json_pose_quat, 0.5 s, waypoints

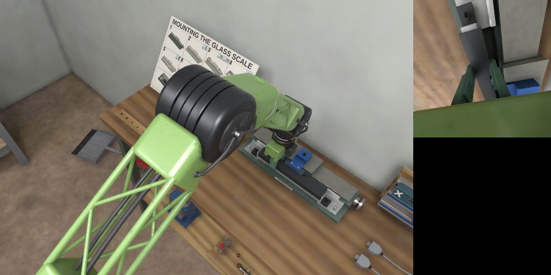R 1000 -228 919, 0 1 -100, 96 -27 0, 29. Base. Camera 334 -313 1851, 55 29 -78, 46 -89 0
{"arm": {"position": [1.000, -0.228, 0.919], "rotation": [0.002, -0.798, -0.602, -0.001], "gripper": 0.029}, "base": [0.000, 0.000, 0.000]}

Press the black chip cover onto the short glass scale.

{"arm": {"position": [0.999, -0.231, 0.912], "rotation": [-0.002, -0.798, -0.602, -0.001], "gripper": 0.000}}
